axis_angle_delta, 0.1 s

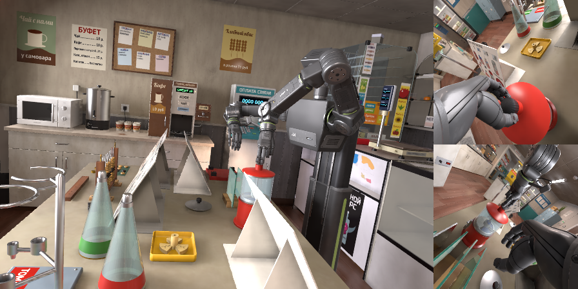R 431 -81 273, 8 20 -98, 26 94 22, 30, tips 13 18 104, 18 61 106, 4 60 105, -10 61 102, -23 62 92. L 439 144 273, -11 -18 -98, -50 -84 21, 27, tips 14 -18 104, 19 -58 105, 5 -58 104, -8 -34 52, -17 -33 47. Base. Camera 1070 1095 508, -41 -90 -17, -91 40 11

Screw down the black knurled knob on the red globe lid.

right position: 0.0 0.0 0.0; gripper: 3.0; thumb: 0.0 0.0 0.1; index: 0.0 0.0 0.0; middle: 0.0 0.0 0.0; ring: 0.0 0.0 0.0; little: 0.0 0.0 0.0
left position: 0.1 0.0 0.0; rotation: 0.00 0.00 -1.00 32.5; gripper: 1.2; thumb: 0.0 -1.7 -0.4; index: -0.1 0.8 -0.2; middle: 0.0 0.6 -0.2; ring: 0.0 0.0 -0.1; little: 0.0 0.0 -0.1
base: 0.0 0.0 0.0
